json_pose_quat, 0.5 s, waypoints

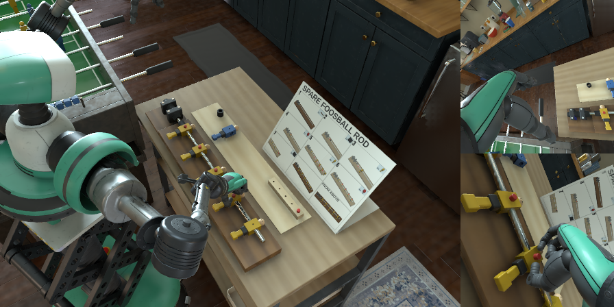R 362 -381 836, 10 -25 -96, 98 16 6, 14, tips 17 26 106, 18 66 107, 7 45 68, -10 42 59, -22 40 54. L 509 65 1270, 0 0 -100, -100 0 0, 96, tips 15 12 123, 21 -106 124, 4 -106 125, -13 -107 122, -28 -104 102. Base. Camera -204 -790 1890, 51 39 -77, 60 -80 0
{"right": {"position": [0.362, -0.381, 0.836], "rotation": [0.120, 0.644, 0.753, -0.062], "gripper": 0.014, "thumb": [0.017, 0.026, 0.106], "index": [0.018, 0.066, 0.107], "middle": [0.007, 0.045, 0.068], "ring": [-0.010, 0.042, 0.059], "little": [-0.022, 0.040, 0.054]}, "left": {"position": [0.509, 0.065, 1.270], "rotation": [0.000, -0.708, 0.706, -0.002], "gripper": 0.096, "thumb": [0.015, 0.012, 0.123], "index": [0.021, -0.106, 0.124], "middle": [0.004, -0.106, 0.125], "ring": [-0.013, -0.107, 0.122], "little": [-0.028, -0.104, 0.102]}, "base": [0.000, 0.000, 0.000]}

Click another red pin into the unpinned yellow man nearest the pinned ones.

{"right": {"position": [0.363, -0.382, 0.843], "rotation": [0.121, 0.644, 0.753, -0.062], "gripper": 0.017, "thumb": [0.017, 0.024, 0.107], "index": [0.018, 0.067, 0.107], "middle": [0.007, 0.044, 0.073], "ring": [-0.010, 0.041, 0.065], "little": [-0.021, 0.039, 0.060]}, "left": {"rotation": [0.001, -0.708, 0.706, -0.003]}}
